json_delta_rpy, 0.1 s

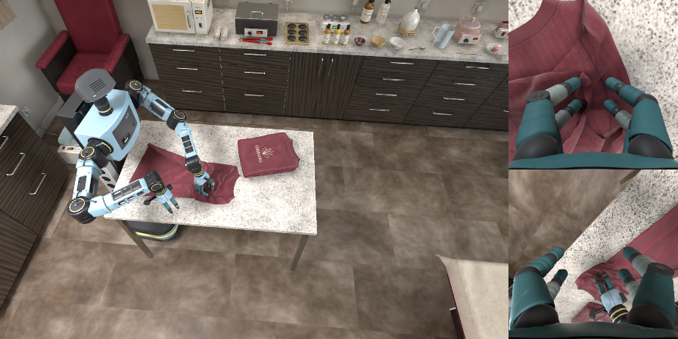R 428 -307 211, 5 7 -100, -78 63 0, 81, tips 19 -48 131, 19 49 131, -19 48 132, -19 -48 131. L 544 -107 37, 26 -15 -95, -42 -91 3, 33, tips 19 24 131, 19 -25 131, -19 -25 131, -19 25 131. Base. Camera 959 -919 1540, -10 55 -83, 98 19 1

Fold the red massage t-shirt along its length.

{"left": {"position": {"x": -1.1, "y": -4.7, "z": 0.6}, "rotation": {"roll": -1.3, "pitch": -0.1, "yaw": 0.0}, "grip": 0.30, "thumb": {"thumb_x": 0.0, "thumb_y": 1.5, "thumb_z": 0.0}, "index": {"index_x": 0.0, "index_y": -1.5, "index_z": 0.0}, "middle": {"middle_x": 0.0, "middle_y": -1.8, "middle_z": 0.0}, "ring": {"ring_x": 0.0, "ring_y": 1.7, "ring_z": -0.1}}}
